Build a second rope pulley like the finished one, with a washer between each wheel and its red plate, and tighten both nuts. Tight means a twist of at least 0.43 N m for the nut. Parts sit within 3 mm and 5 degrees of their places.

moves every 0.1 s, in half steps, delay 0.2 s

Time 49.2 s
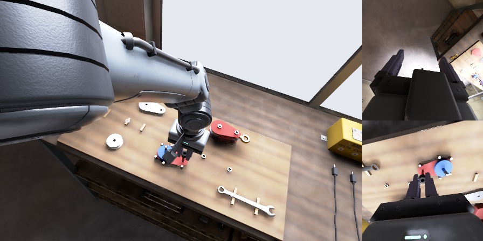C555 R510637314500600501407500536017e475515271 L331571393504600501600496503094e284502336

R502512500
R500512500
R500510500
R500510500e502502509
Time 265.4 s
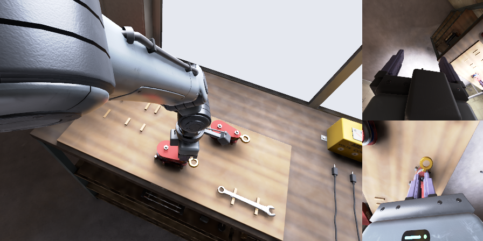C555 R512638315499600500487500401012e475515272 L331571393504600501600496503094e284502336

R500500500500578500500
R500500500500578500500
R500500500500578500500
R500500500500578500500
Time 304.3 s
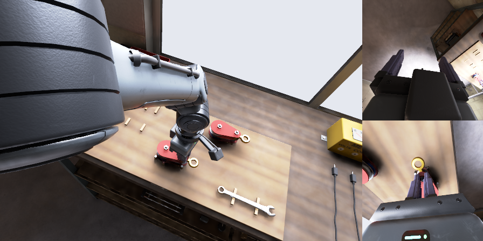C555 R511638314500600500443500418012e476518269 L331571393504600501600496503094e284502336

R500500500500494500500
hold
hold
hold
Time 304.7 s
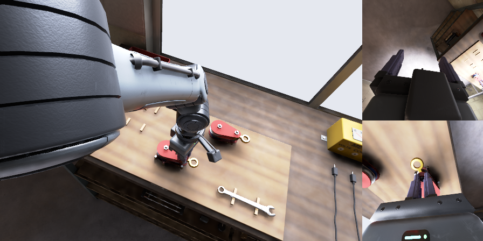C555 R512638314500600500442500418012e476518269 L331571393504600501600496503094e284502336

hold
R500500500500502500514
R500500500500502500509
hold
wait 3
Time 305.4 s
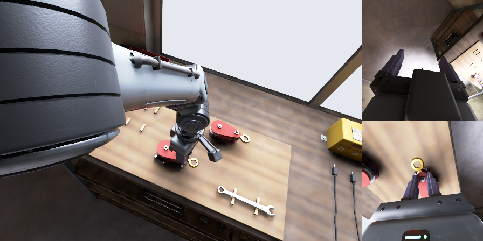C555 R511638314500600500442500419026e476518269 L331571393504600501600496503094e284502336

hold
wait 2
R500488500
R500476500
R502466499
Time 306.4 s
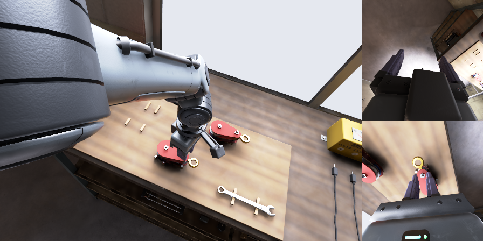C555 R513631314500600500442500419021e474513267 L331571393504600501600496503094e284502336

R554500468500492500503
R556502467500490500500
R558502465500488500505
R558502465500488502500
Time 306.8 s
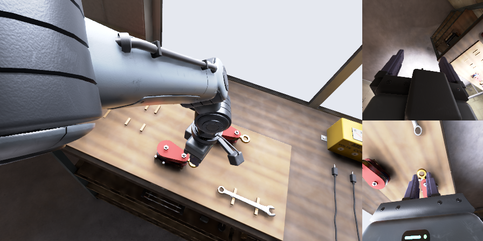C555 R523630307500600500445500417021e474514268 L331571393504600501600496503094e284502336

R561502464500488502500
R563502464500488500500
R563502464502488500500
R561502464500488500500
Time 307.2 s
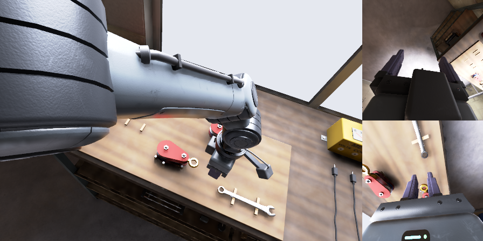C555 R536630299499600500453499412026e476519271 L331571393504600501600496503094e284502336

R561502464500488498500
R558502467500490498500
R554504468500492500500
R544512472500494500500
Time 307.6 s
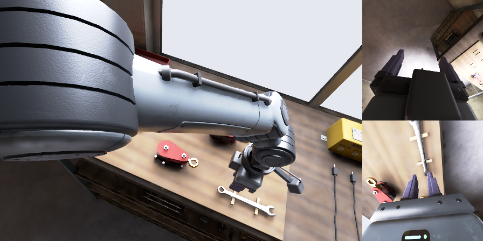C555 R550630291499600500461500408026e479526274 L331571393504600501600496503094e284502336

R536520478
R524532487
R509538496
R502536500
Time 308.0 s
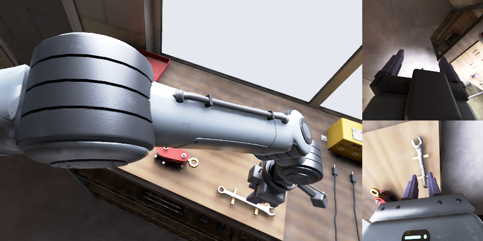C555 R559634285498600500465500406026e482536276 L331571393504600501600496503094e284502336

R500528500
R500516500
hold
hold
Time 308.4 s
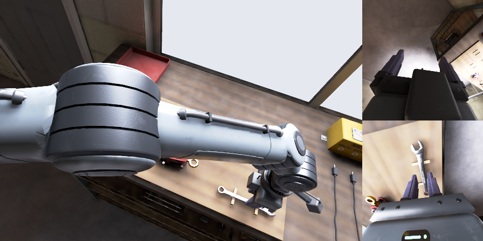C555 R559641285498600500465499407026e482540276 L331571393504600501600496503094e284502336

hold
R500504498
R502510499
R502518499500502500500
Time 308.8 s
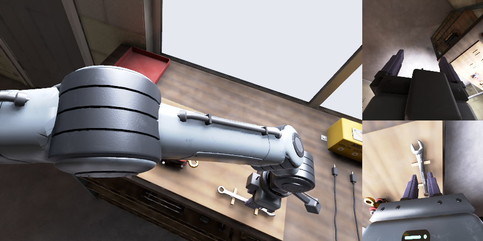C555 R559641285499600500464500407026e482540276 L331571393504600501600496503094e284502336

R502522499
R502524499500502500500
R502522499500502500497
R500518498
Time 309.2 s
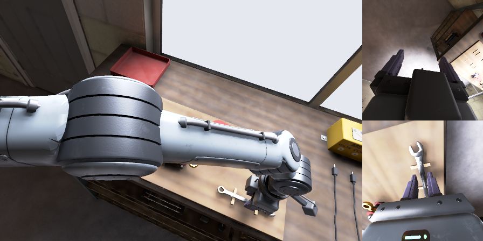C555 R560645285499600500463500407026e483543277 L331571393504600501600496503094e284502336

R500512498
R502508500
hold
R500500500
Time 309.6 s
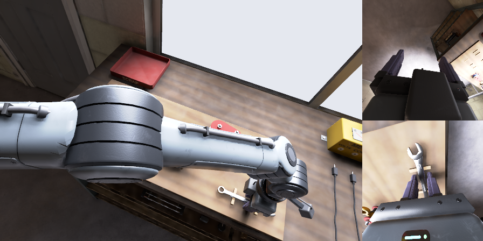C555 R560649284498600500463500407023e483548277 L331571393504600501600496503094e284502336

R500498500500500500477
hold
hold
hold
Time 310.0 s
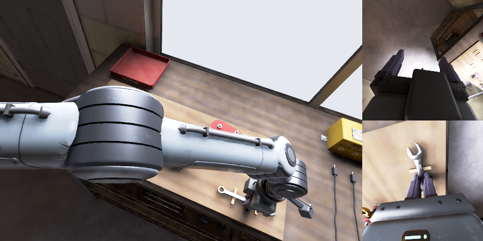C555 R560649284498600500463500407013e483548277 L331571393504600501600496503094e284502336

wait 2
R500494500
R500490500
R500486500
R500484500
R500480500
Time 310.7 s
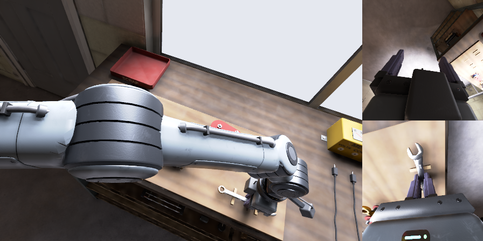C555 R560647284499600500463500407013e483547277 L331571393504600501600496503094e284502336

R500480500
R500480500
R500478500
R500474500
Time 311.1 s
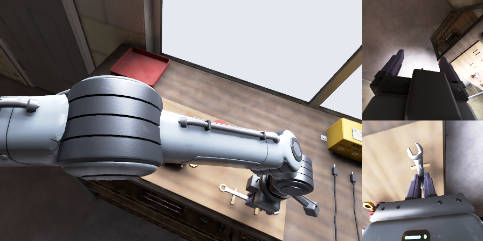C555 R560643284498600500463500407013e483543277 L331571393503600501600496503094e284502336

R500474500
R500474500500494500500
R500472500500484500500
R498472500500478500500
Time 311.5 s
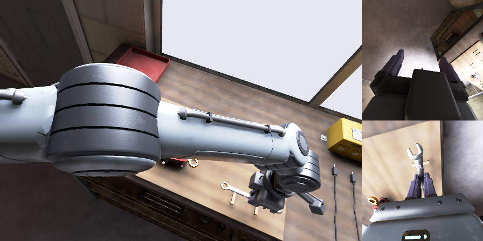C555 R560638284498600500463500407013e482539276 L331571393503600501600496503094e284502336

R494472500500476500500
R485476502500472500500
R476482504500472500500
R470488505500472500500
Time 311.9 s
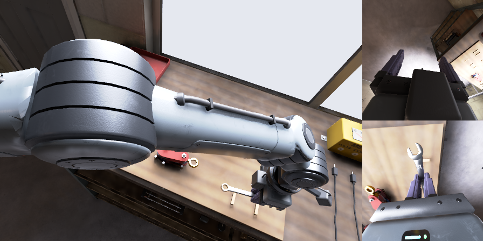C555 R558632285499600500483499402013e481531276 L331571393503600501600496503094e284502336

R467494506500470500500
R467496506500470502500
R467498506500470502500
R466500506502468500500
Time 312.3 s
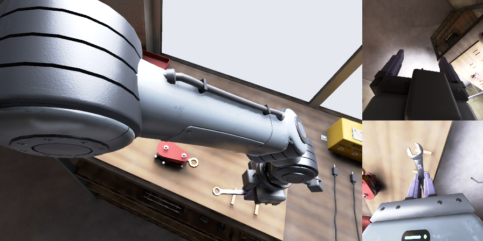C555 R552630287499600499505499400013e478523275 L331571393503600501600496503094e284502336

R466500506502468500500
R466500504500468500500
R466498506500468500500
R466498506500468500500
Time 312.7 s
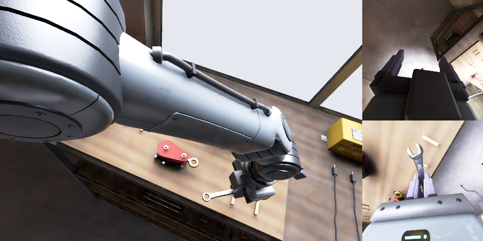C555 R544630288499600499529500404013e476517275 L331571393503600501600496503094e284502336

R466500506500468502500
R466500506500468502500
R466500506500468500500
R466498504500468500500
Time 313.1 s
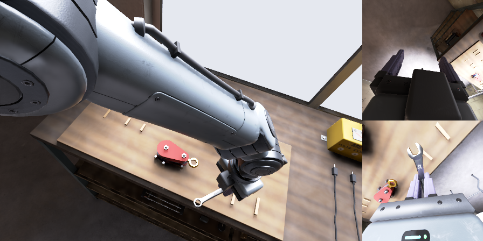C555 R536630290499600499552500414013e473511276 L331571393503600501600497503094e284502336

R466500506500468500500
R466500506500470500500
R466500506500470500500
R466498506500470500500
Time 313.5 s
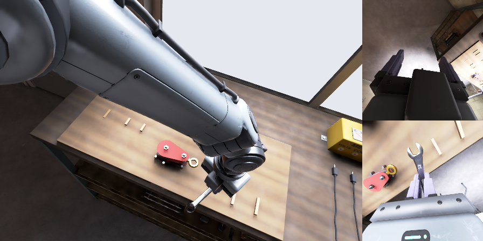C555 R529630291500600499571499429013e470506278 L331571393503600501600497503094e284502336

R466498506502470500500
R468500504501470502500
R470500505500472502500
R470500505500472500500
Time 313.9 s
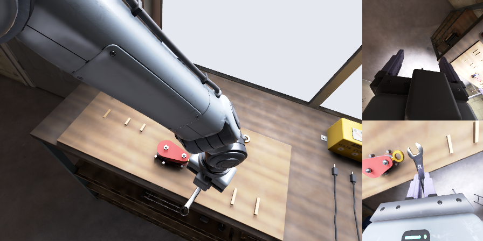C555 R521630293499600499585500448013e467502280 L331571393503600501600497503094e284502336

R470500505500472500500
R472500503500474500500
R474500504500476500500
R474502504500482500500
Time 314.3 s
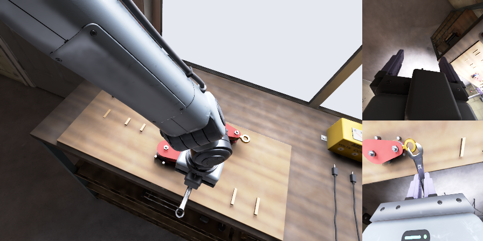C555 R514630294500600499594500467013e465500283 L331571393503600501600497503094e284502336

R476504504500488500500
R479508503
R483512504
R489516503
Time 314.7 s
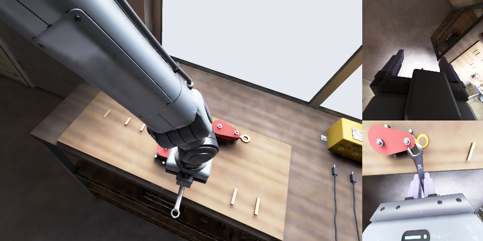C555 R510631295500600499597500476013e463498284 L331571393503600501600497503094e284502336

R496516501
R498516500
R500516500
R502514500
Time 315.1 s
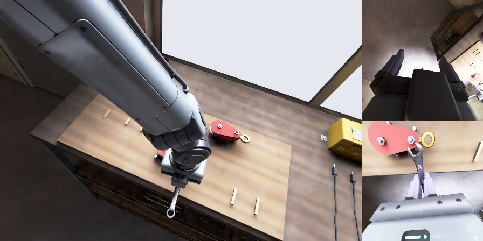C555 R507635295500600499597500476013e465500285 L331571393503600501600496503094e284502336

R502510500
R500504500
hold
R500500500
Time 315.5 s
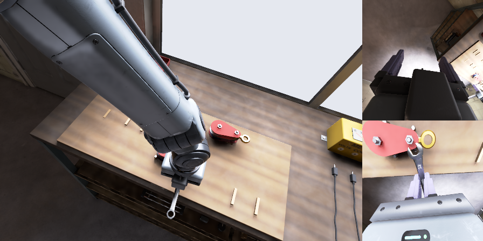C555 R507637295500600499597500476013e466502285 L331571393504600501600496503094e284502336

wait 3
R500502500500498500500
R500506500
R500508500
R500508500
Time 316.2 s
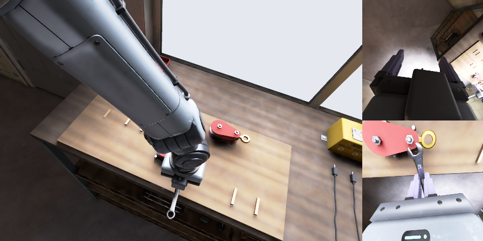C555 R508638295500600499597500477013e466502285 L331571393504600501600496503094e284502336

R500504500500498500500
hold
hold
R500500500
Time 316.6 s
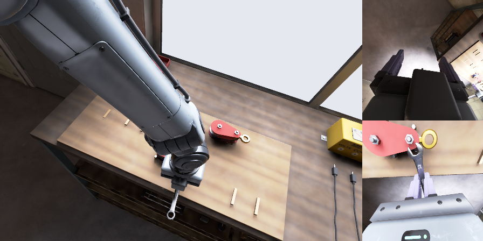C555 R507639295500600499597500478013e467503285 L331571393504600501600496503094e284502336

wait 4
R501500502
hold
hold
R500500502
R499500504
R501500504
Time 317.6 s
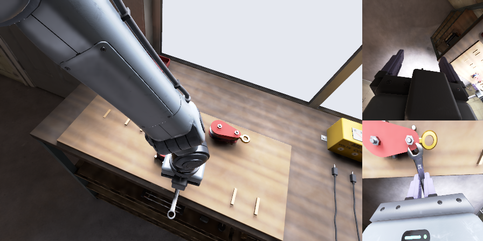C555 R508639296500600499597500478013e467503285 L331571393503600501600496503094e284502336

R501500504
R499500504
R499498504
R500498506
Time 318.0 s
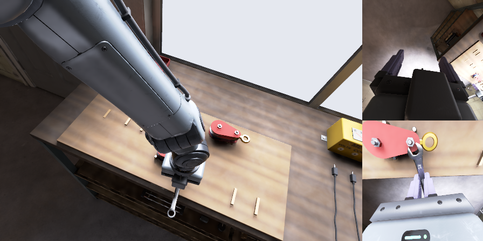C555 R508639297500600499597500478013e467503285 L331571393504600501600496503094e284502336

R500500506
R501500504
R501500504
R500498506
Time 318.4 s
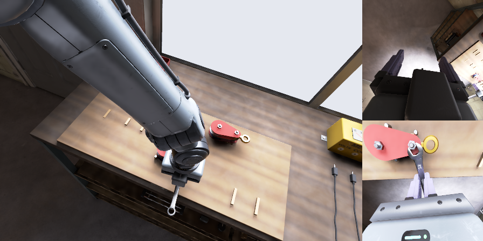C555 R508639298500600499597500478013e467504286 L331571393503600501600496503094e284502336

R500498506
R500498506
R499500506
R499500504
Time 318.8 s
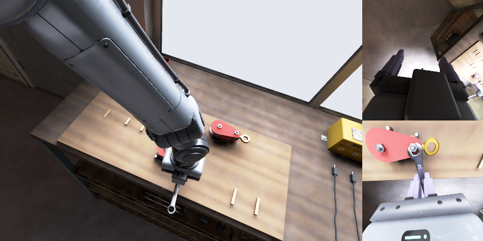C555 R508639299500600499597500478013e467504286 L331571393503600501600496503094e284502336

R499500504
R501500504
hold
hold
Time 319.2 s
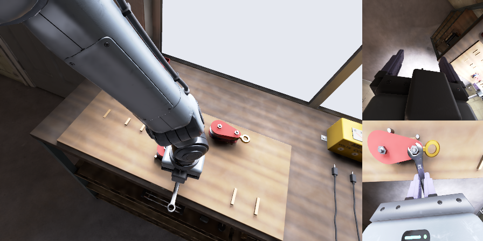C555 R508639300500600499597500477013e467504286 L331571393504600501600496503094e284502336

R498500500500502498500
hold
R500500500500502500500
R500500500500502502500
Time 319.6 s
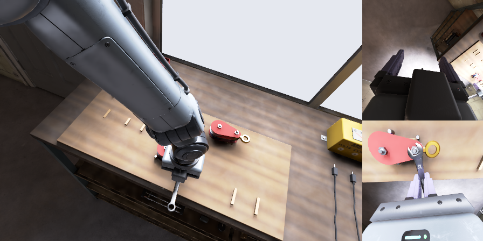C555 R507639300501600499597499477013e467504286 L331571393504600501600496503094e284502336

R498500501500504500500
hold
R498498500500502500500
R498498501500502500500
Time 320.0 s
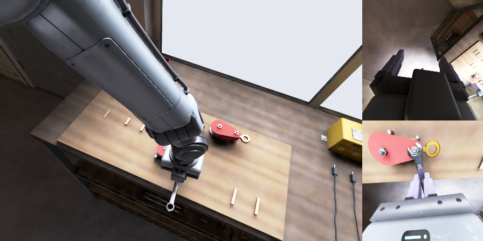C555 R507639300501600499597499475013e467504286 L331571393504600501600496503094e284502336

R498500501500502500500
R498500501500502500500
R498500500500502502500
R500500500500502502500
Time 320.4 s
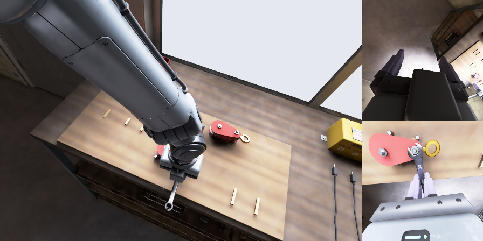C555 R507639300501600499596499473013e467503286 L331571393504600501600496503094e284502336

R498500501500504500500
hold
R498500501500504500500
hold
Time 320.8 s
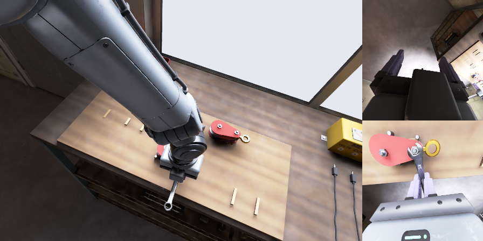C555 R507639300500600499596500471013e467503286 L331571393504600501600496503094e284502336

R498500501500504500500
R497500503500506500500
hold
R498500501
hold
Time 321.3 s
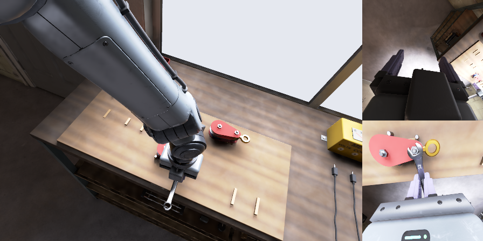C555 R506639300500600498595500470013e467503286 L331571393504600501600496503094e284502336

hold
R498500501500504498500
hold
R498502501502504500500
R495502503502506500500
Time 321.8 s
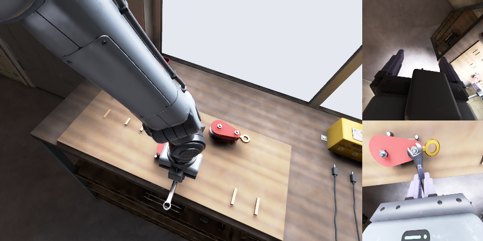C555 R506639300501600498595499469013e467503286 L331571393504600501600496503094e284502336

hold
R495500503500506500500
hold
R498500501
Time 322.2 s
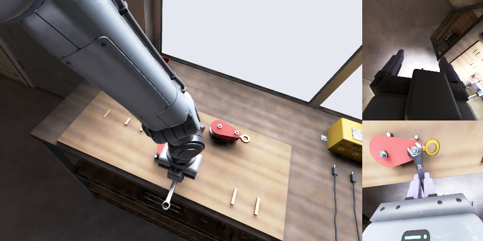C555 R506639301501600498594499467013e467503285 L331571393504600501600496503094e284502336

hold
hold
R498502501502504500500
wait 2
R498500501500506502500
hold
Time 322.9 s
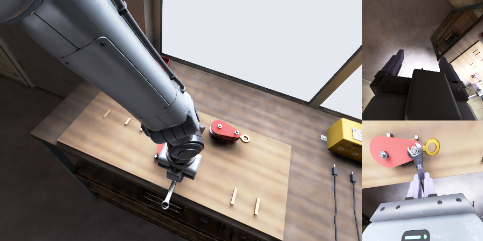C555 R506639301501600499594499466013e467503285 L331571393504600501600496503094e284502336

R498500501
hold
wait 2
R497500503500506500500
hold
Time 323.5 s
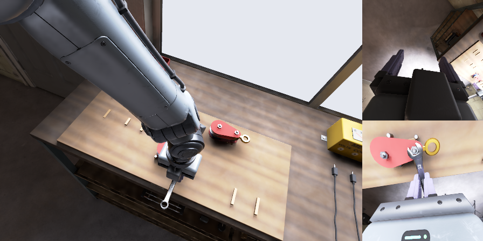C555 R506639301500600498594499465013e467503285 L331571393504600501600496503094e284502336

hold
R497502503502506499500
hold
hold
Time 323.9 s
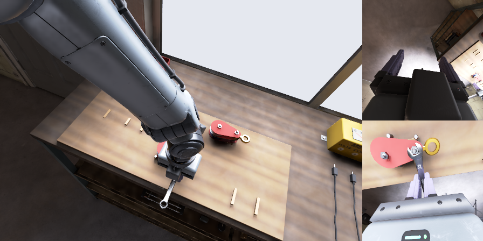C555 R505639301500600498593499463013e467503285 L331571393504600501600496503094e284502336

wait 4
R500500502500500500500
R501500502500498500500
R502500500500496500500
R504500501500494500500
R504500501500494500500
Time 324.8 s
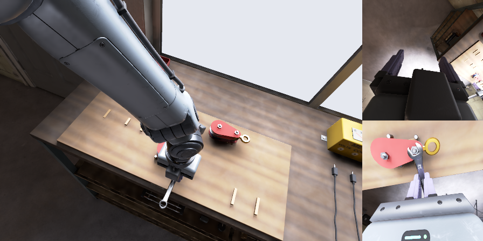C555 R505639301500600499593499464013e467503285 L331571393504600501600496503094e284502336

R502500500500494500500
hold
hold
hold
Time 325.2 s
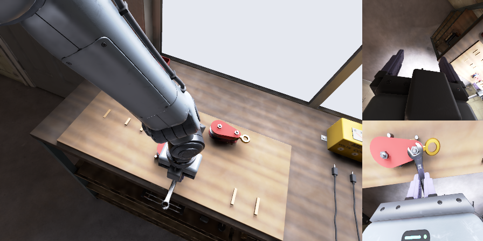C555 R506639301500600499594499467013e467503285 L331571393504600501600496503094e284502336

R500500498
R499500496
R500500494
R498498491
R499498489
R499500487
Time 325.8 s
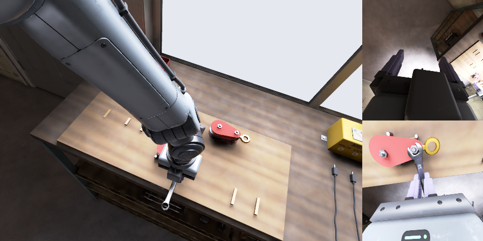C555 R506639300500600499594499467013e467503285 L331571393504600501600496503094e284502336

R499500487
R499500489
R499500489
R500500492
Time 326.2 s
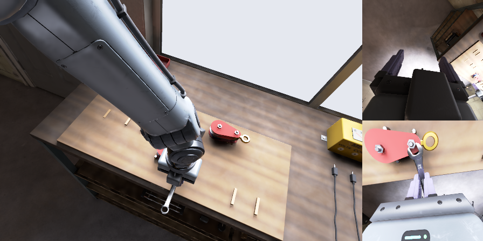C555 R506639297500600499594499467013e467503284 L331571393504600501600496503094e284502336

R501500496
R500500498
hold
hold
